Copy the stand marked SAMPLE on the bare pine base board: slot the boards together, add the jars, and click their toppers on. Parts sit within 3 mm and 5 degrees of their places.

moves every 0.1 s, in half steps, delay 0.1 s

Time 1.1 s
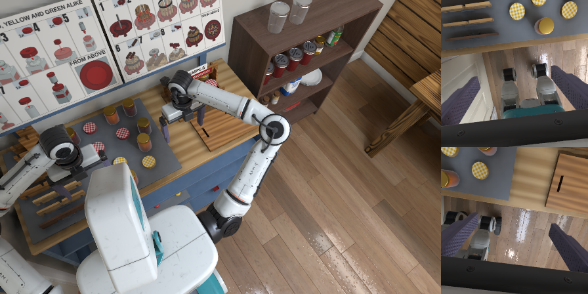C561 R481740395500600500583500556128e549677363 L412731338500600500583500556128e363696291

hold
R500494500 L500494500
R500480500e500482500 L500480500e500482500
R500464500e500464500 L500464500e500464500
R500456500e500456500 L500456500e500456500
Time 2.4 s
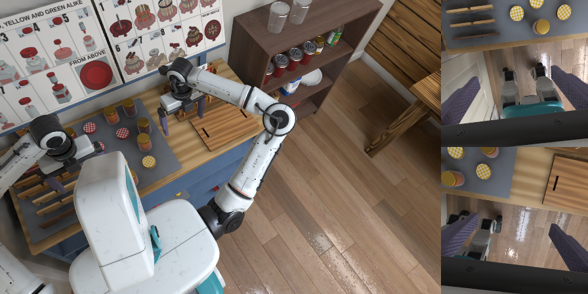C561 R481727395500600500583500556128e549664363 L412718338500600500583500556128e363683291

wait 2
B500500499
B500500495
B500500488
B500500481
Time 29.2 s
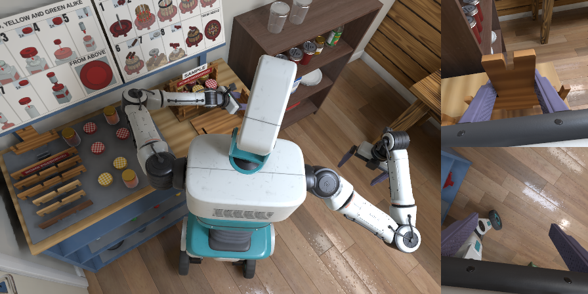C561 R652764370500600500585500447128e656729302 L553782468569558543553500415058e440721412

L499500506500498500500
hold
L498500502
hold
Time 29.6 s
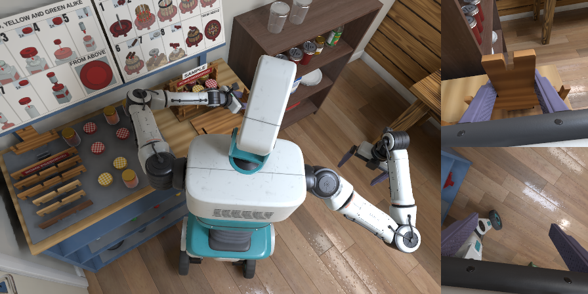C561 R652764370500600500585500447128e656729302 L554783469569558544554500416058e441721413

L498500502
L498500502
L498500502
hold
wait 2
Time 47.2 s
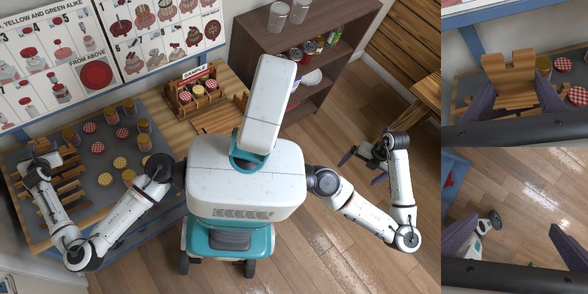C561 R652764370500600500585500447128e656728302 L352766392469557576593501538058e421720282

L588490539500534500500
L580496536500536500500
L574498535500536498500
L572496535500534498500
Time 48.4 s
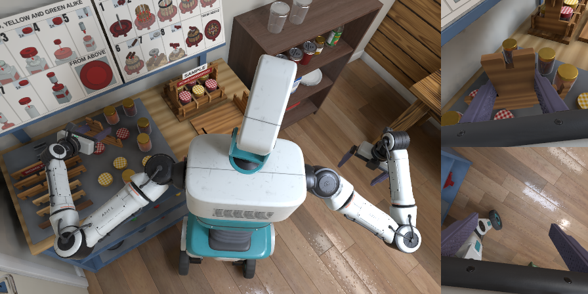C561 R652764370500600500585500447128e656728302 L403764414532557576592500462058e411725293

L603502529500530500500
L603500527500528500500
L602500525500528500500
L600502522500528500500
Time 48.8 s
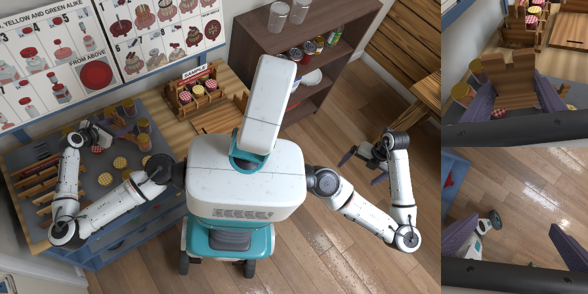C561 R652764370500600500585500447128e656728302 L429765420549558565580500440058e405723300

L598502522500526500500
L598500520500526500500e472494551
L599502518500524498500
L596504520500520498500
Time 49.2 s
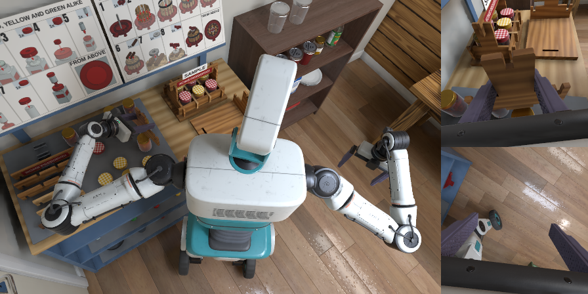C561 R652764370500600500585500447128e656728302 L448765424560558556569500427058e399721312

L596510520500516500500
L596512520500512500500
L595514518500510500500
L595514516500510500500
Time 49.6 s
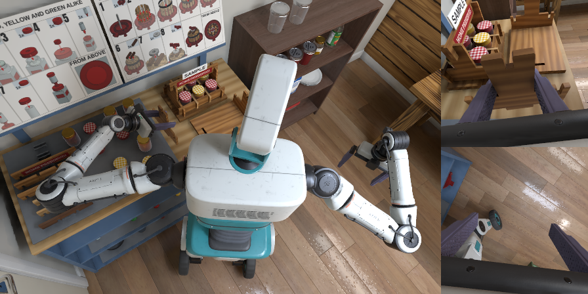C561 R652764370500600500585500447128e656728302 L469768428565558549560500420058e393715328

L596516520500512500500
L596518522500512500500
L594522526
Re500500498 L589524527500502500500e518492617
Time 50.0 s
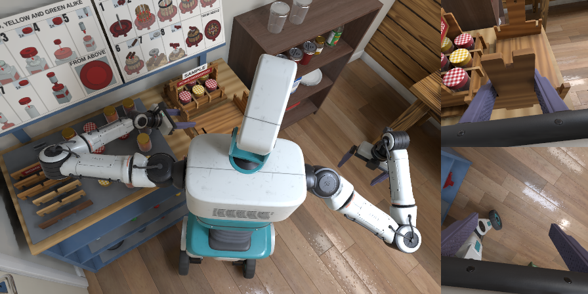C561 R652764370500600500585500447128e656728302 L490772433568558544554500416058e393709354

L583530526
L575538527e531534590
L554540523502500498500
L531540514
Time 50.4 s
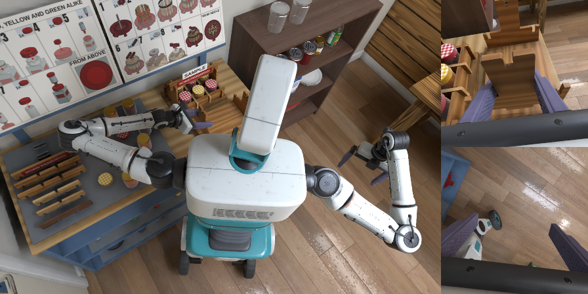C561 R652764370500600500585500447128e656728302 L507781438569558543553500415058e399714373

L511524507
L501510504500498500500
hold
hold
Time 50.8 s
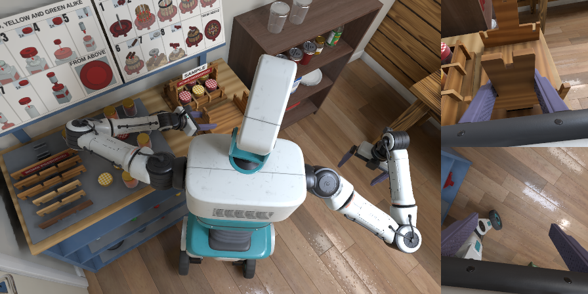C561 R652764370500600500585500447128e656728302 L508783439569557544554500416058e400717375

hold
hold
L498498500
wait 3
L498502500
L498504500
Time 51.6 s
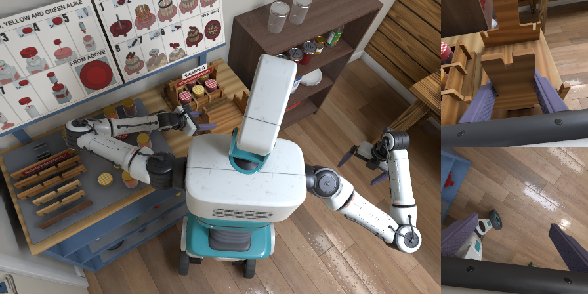C561 R652764370500600500585500447128e656728302 L508783439569557544554500416058e400717375

L500508498
L500508498
L500508500
L500510500
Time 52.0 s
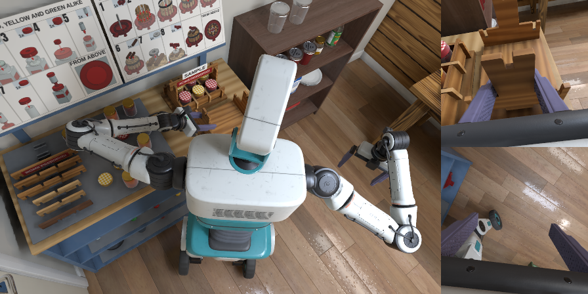C561 R652764370500600500585500447128e656728302 L508784439569557544554500416058e400718375

L500514500
L500518500
L500522500
L500500500
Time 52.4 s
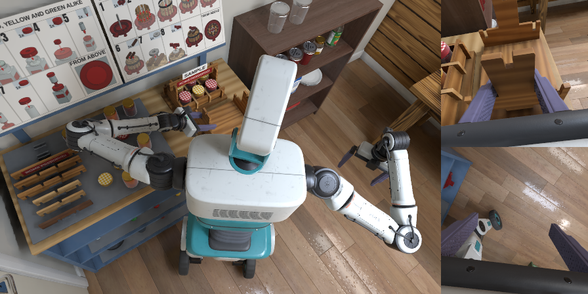C561 R652764370500600500585500447128e656728302 L508784439569557544553500415058e400718375

L498500500
hold
hold
hold
hold
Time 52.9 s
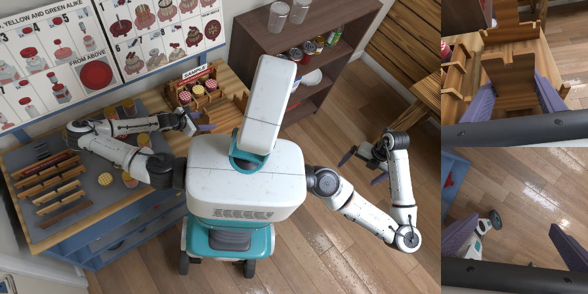C561 R652764370500600500585500447128e656728302 L508784439569558544554500416058e400718375

hold
L500498500500500498500
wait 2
L500502500
L500502502502500500500
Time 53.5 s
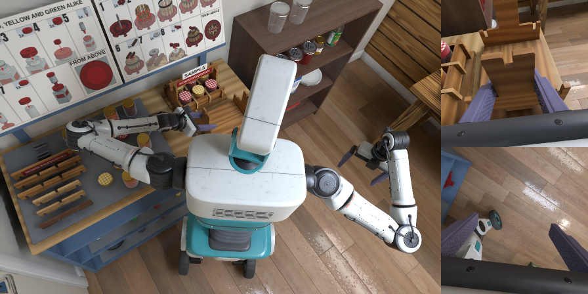C561 R652764370500600500585500447128e656728302 L508784439570557544554500416058e400718375

L500502502
L500504502
L502504502
hold
L501506504
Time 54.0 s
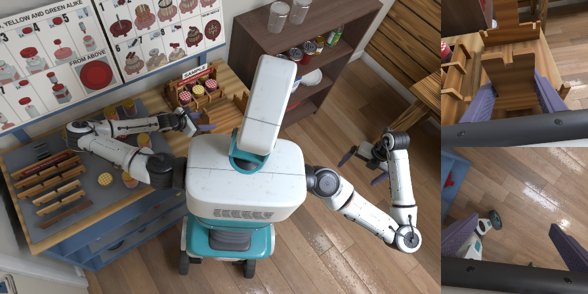C561 R652764370500600500585500447128e656728302 L508784439569557544554500416058e400718375

L500508502
L498512502
L498514502
L500500502
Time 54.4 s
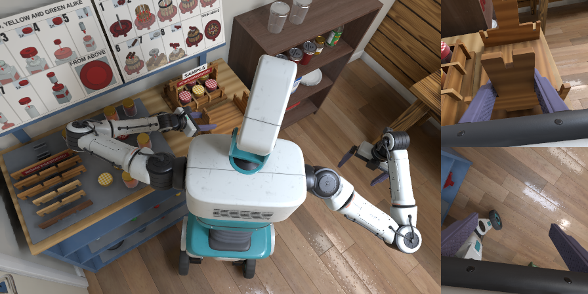C561 R652764370500600500585500447128e656728302 L508784439570556544554500416058e400718375

L498500502
hold
hold
hold
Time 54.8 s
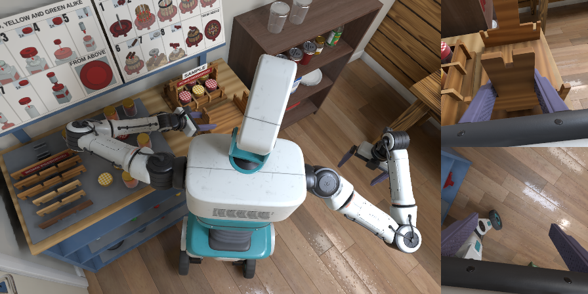C561 R652764370500600500585500447128e656728302 L508784439570556544554500416058e400718375

hold
L500498498
L500496498
L500494500500498498500
L502496500
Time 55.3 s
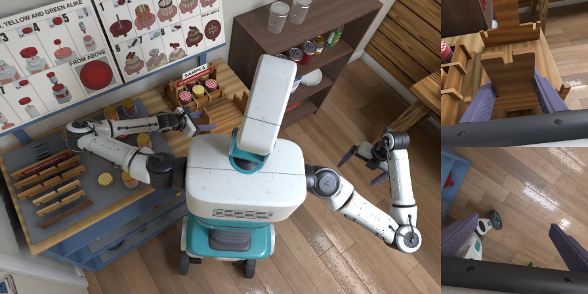C561 R652764370500600500585500447128e656728302 L508784439570556545554500416058e400718374

L502498500
hold
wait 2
L500502500
L500502502500502500500
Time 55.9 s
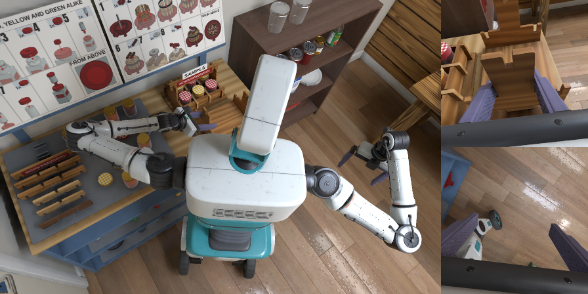C561 R652764370500600500585500447128e656728302 L508784439570556545554500416058e400719374

hold
hold
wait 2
L502502500
L502504500
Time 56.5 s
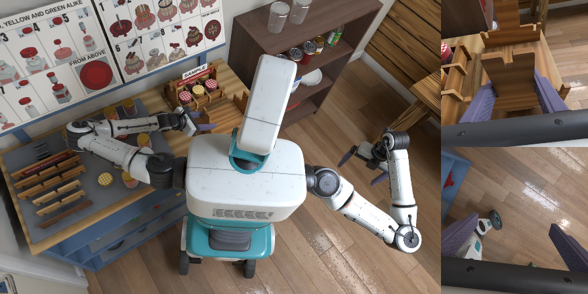C561 R652764370500600500585500447128e656728302 L508784439570556544554500416058e400718375

L502504500
L500504500
L500504500
L500506500500500498500
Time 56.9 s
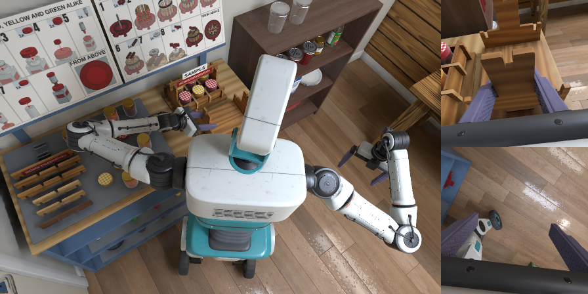C561 R652764370500600500585500447128e656728302 L509784439570556545554500416058e400719375

L500508500
L500500500500500500500
hold
hold
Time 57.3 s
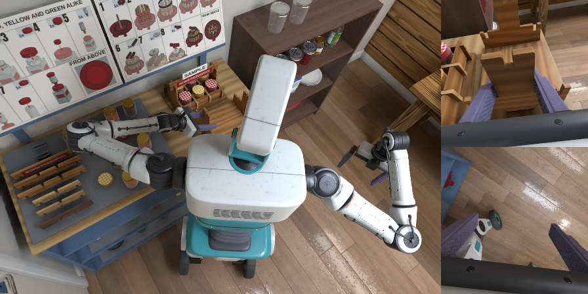C561 R652764370500600500585500447128e656728302 L509784439570556545554500416058e400719375

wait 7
L500502498
hold
hold
hold
